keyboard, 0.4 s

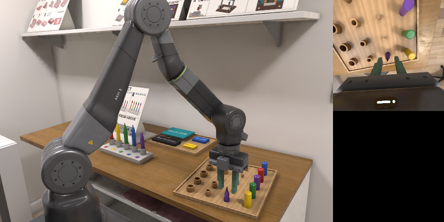R 173 469 764, 0 100 0, 78 0 -62, 34. Base. Camera 529, -1 27 96, 100 4 0

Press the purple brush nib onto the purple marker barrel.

> f10
